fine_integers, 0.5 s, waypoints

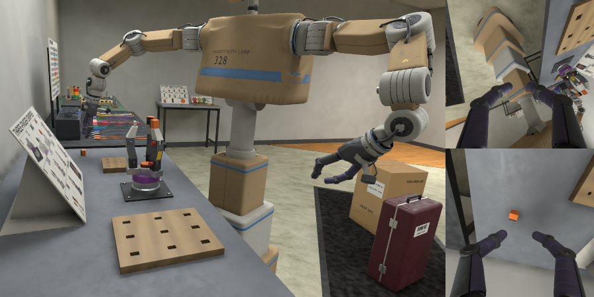R 316 -653 111, 18 -13 -98, 31 95 -7, 43, tips 0 -30 146, 0 30 146. L 265 427 189, -19 -67 -72, 74 -57 34, 25, tips 0 21 146, 0 -20 147. Base. Camera 1002 648 422, -78 -58 -24, -61 79 8
31622,-65314,11135,4485,29094,-1483,4342,0,-3044,14581,0,2958,14607,26523,42725,18866,22785,9442,-6169,2476,0,2098,14637,0,-2037,14674,0,0,0

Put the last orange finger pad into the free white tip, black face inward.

31166,-67917,5167,7689,27712,-1103,4320,0,-3030,14579,0,2983,14597,26571,42710,18850,22783,9440,-6176,2479,0,2099,14636,0,-2034,14667,-12,-15,-1
